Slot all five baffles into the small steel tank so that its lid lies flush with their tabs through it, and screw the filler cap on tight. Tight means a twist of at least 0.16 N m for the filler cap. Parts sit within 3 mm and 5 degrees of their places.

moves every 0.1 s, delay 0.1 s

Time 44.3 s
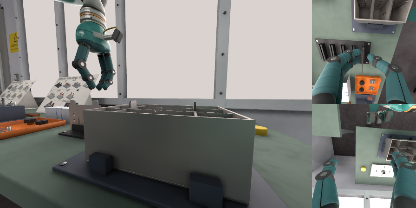C504 R562456271500600500402500518126t500425646i512574647m488574647e616422223 L456492324501600502469502405015t500517645i512484647m488484647e390439288 E511504

L476520510499500500500
L488525505
L497525502
L500522500
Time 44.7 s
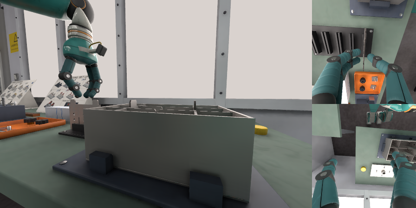C504 R563456271500600500402500518126t500425646i512574647m488574647e616422224 L445499329501600500468500405015t500517645i512484647m488484647e384443285 E511504

L500517500
L500509500
hold
hold
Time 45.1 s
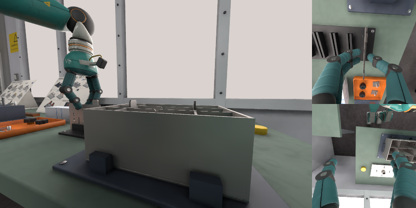C504 R563456271500600500402500518126t500425646i512574647m488574647e615422224 L445506329501600500469500405015t500517645i512484647m488484647e384445285 E511504

L500499499500500501500t500497500i500504500m500505499
Lt500496500i500505500m500506499
L500499499m500506500
Lt500496500i500505500m500505500
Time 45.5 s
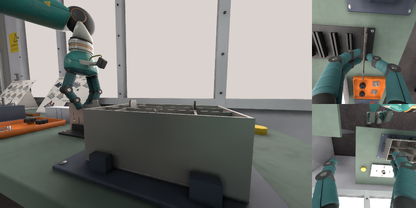C504 R563456271500600500402500518126t500425646i512574647m488574647e615422224 L445506329500600500469500405009t500514645i512488647m488488646e384445286 E511504

Lt500496500i500505500m500505500
Li500505500m500505500
Lt500496501i500505500m500505500
Lt500501500i500501500m500501500
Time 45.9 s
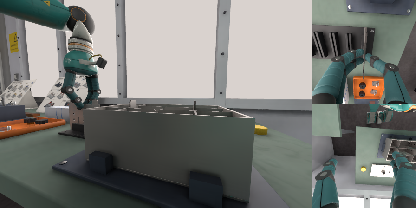C504 R563456271500600500402500518126t500425646i512574647m488574647e615422224 L445506328500600500469500405001t500511645i512492647m488492647e384445285 E511504

Lt500489495i500508496m500508496
Lt500479487i500516491m500516491
L500499500t500472482i500521488m500521488
L500491500
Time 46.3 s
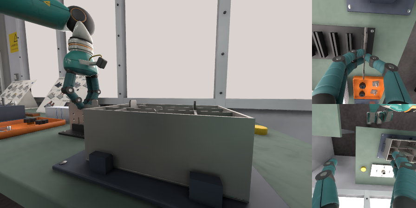C504 R563456271500600500402500518126t500425646i512574647m488574647e615422224 L445506328500600500469500405000t500509644i512494646m488494646e384445285 E511504

L500481500i500521489m500521489
L501466500t500474484m500521488
L503455499500498501500e506485499
L509451496500494501500e511482502
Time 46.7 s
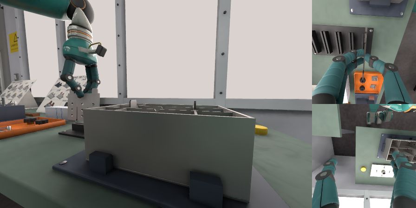C504 R562456271500600500402500518126t500425646i512574647m488574647e615422224 L445495328500600500469500405000t500508644i512494646m488494646e384444285 E511504

L515454493500489501500e514483505
L520466491500485501500e516485507
L523478490500482502500e516486508
L524487489500481502500e516488508
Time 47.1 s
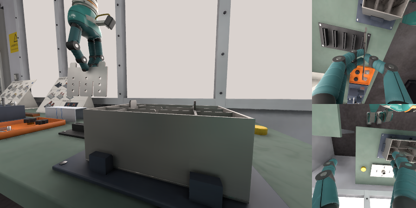C504 R563456271500600500402500518126t500425646i512574647m488574647e615422224 L451479326499600500483500401000t500508644i512494646m488494646e390436287 E511504

L524492489501482501500e516489507
L524497488501482501500e516490506
L524498488500482501500
L524500488500481501500
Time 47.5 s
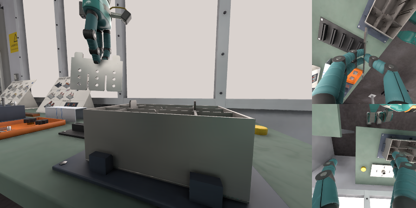C504 R563456271500600500402500518126t500425646i512574647m488574647e615422224 L463476320496600500515501401000t500508644i512494646m488494646e397431290 E511504

L524500489500481501500
L523500489500482502500
L523500489501482501500
L524500489501481501500e520488503
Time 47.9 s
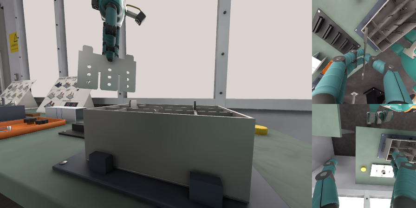C504 R563456271500600500402500518126t500425646i512574647m488574647e615422224 L473476315494600499542502409000t500508644i512494646m488494646e405427293 E511504

L524499488500481501500e522486502
L524499488500482501500
L523500489500482501500
L523501489501481501500
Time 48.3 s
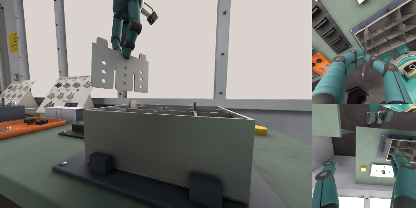C504 R562456271500600500402500518126t500425646i512574647m488574647e615422223 L484476310492600497566503425000t500508644i512494646m488494646e414423294 E511504

L524500488501481501500e522498507
L524500489500482501500
L524500490500482501500
L524501489501481502500
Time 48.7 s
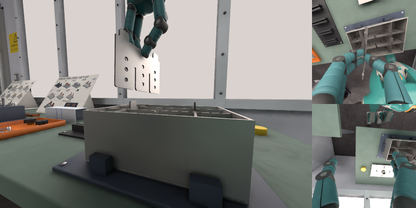C504 R562457271500600500402500518126t500425646i512574647m488574647e615422223 L494477305492600495584505446000t500508644i512494646m488494646e424421297 E511504

L522502488501482501500e522501505
L516508491500488500500
L508512496500493500500
L503508499
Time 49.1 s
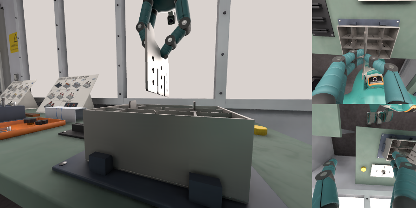C504 R563457271500600500402500518126t500425646i512574647m488574647e615422223 L503479300491599494594507466000t500508644i512494646m488494646e433421299 E511504

L501502499500499500500
hold
hold
L500503500500501502500
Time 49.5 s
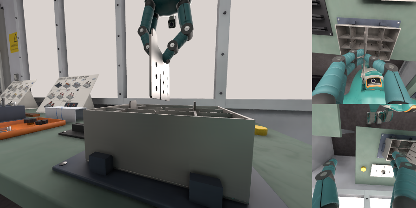C504 R562456271500600500402500518126t500425646i512574647m488574647e615422223 L503481300491599494595507468000t500508644i512494646m488494646e434421299 E511504

L500506499501501503500
L500508498
L500509499500500501500
L500507502
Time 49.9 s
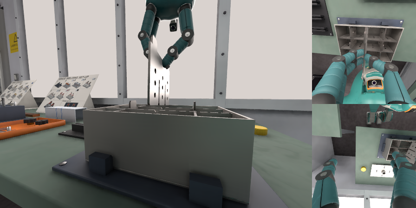C504 R563456271500600500402500518126t500425646i512574647m488574647e615422223 L503484300488599495594510467000t500508644i512494646m488494646e435421300 E511504

L500504503
L500505502
L500507500t500475485i500522488m500522488
L499510497503500499500
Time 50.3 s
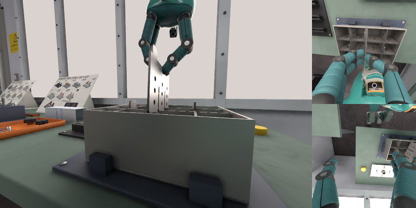C504 R563456271500600500402500518126t500425646i512574647m488574647e615422223 L503486301487599495594510467000t500508644i512494646m488494646e436423301 E511504

L499513495505500498500
L498517495505500498500
L498521496505500498500e500501500
L499524498e502503502
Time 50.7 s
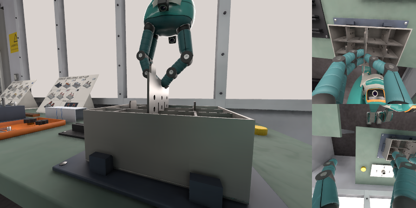C504 R562456271500600500402500518126t500425646i512574647m488574647e615422223 L503493299489599500594510468000t500508644i512494646m488494646e435424301 E511504

L500524499
L500520499
L500515500
L500510500
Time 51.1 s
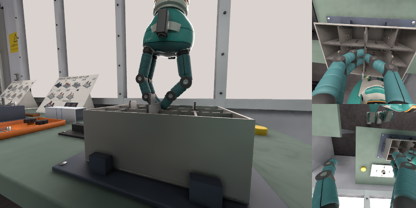C504 R563456271500600500402500518126t500425646i512574647m488574647e615422223 L502504299490599503594510468000t500508644i512494646m488494646e436426303 E511504

L500507500
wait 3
Lt500487494i500512495m500511495
Lt500501500i500501500m500501500
Lt500502500i500499500m500499500
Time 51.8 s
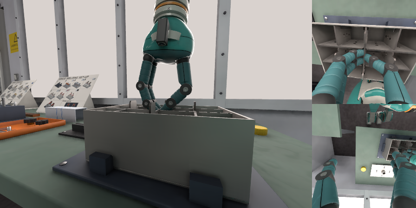C504 R562456271500600500402500518126t500425646i512574647m488574647e615422223 L503506299491600503594510468000t500508644i512494646m488494646e437427304 E511504

L500499500t500503500i500497500m500497500
L500493500t500503500i500496500m500496500
L501484501t500508500i500490500m500490500
L503471504t500517501i500482500m500482500
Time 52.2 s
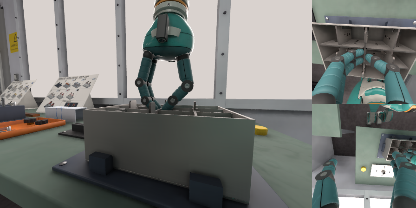C504 R563457271500600500402500518126t500425646i512574647m488574647e615422223 L502505299491600503594510468003t500512644i512492647m488492646e436427303 E511504

L507464510t500523501i500477500m500477500
L516473522500500499500t500517501e510494497
L524488534499500498500e519503503
L529498540499500498500i500495500m500495500e525510507
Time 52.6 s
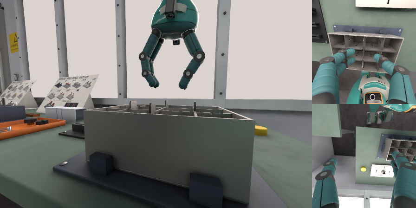C504 R562456271500600500402500518126t500425646i512574647m488574647e616422223 L506492304491600503594509468044t500532645i512471647m488471647e437424302 E511504

L529502542500500498500e528513508
L530502541500500497500
L529502541500500497500
L529503541
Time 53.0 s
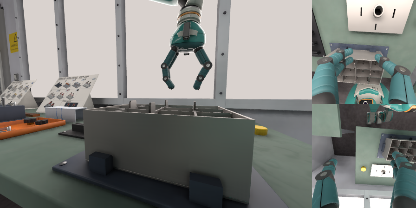C504 R562456271500600500402500518126t500425646i512574647m488574647e615422223 L521492324495600500595505468051t500535646i512466647m488466647e449429305 E511504

L530504540501500498500
L527511536501500497500
L523518532
L516526523500500498500
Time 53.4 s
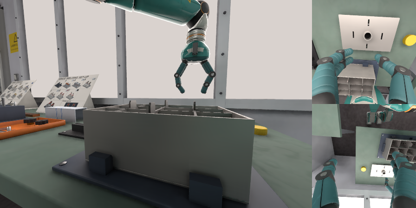C504 R563456271500600500402500518126t500425646i512574647m488574647e615422223 L533495341498600500595501468051t500535646i512466647m488466647e465438306 E511504

L510531513
L504528506
L501520502
L500510500
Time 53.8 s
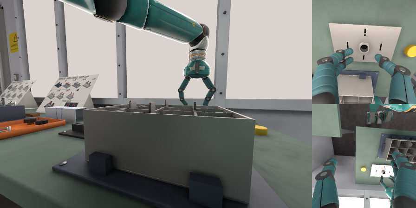C504 R562456271500600500402500518126t500425646i512574647m488574647e615422223 L537507346500600499595500468051t500535646i512466647m488466647e473448307 E511504

hold
hold
hold
L501506500t500495500i500505500m500505500
L501513501501500500500
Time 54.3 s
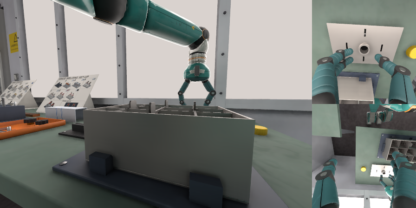C504 R562456271500600500402500518126t500425646i512574647m488574647e615422223 L536509346500600500595500469051t500535646i512466647m488466647e472449308 E511504

L501520500t500495500i500505500m500505500
L501523500t500492498i500506499m500506499
L500521500t500499500i500501500m500501500e500506502
L500514500
